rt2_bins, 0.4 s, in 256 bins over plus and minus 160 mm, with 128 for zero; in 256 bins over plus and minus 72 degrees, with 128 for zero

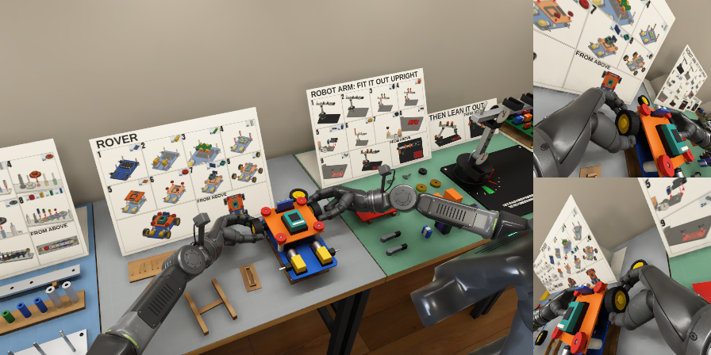R 622 -96 59, -5 96 -29, 99 0 -17, 48, tips 16 14 125, 24 77 125, 6 77 125, -10 43 56, -22 41 51. L 623 83 59, -5 -95 -31, -99 0 17, 48, tips 16 -12 125, 24 -75 126, 7 -75 125, -10 -43 56, -22 -42 51. Base. Camera 25 292 758, 71 -29 -64, -37 -93 0

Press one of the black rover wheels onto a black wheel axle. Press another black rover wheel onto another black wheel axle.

0 128 129 129 128 128 128 166 127 128 128 128 128 128 128 129 129 128 128 128 128 128 128 128 126 128 128 128 128 167 128 128 128 128 128 128 128 128 128 128 128 128 128 128 128 128 128 128
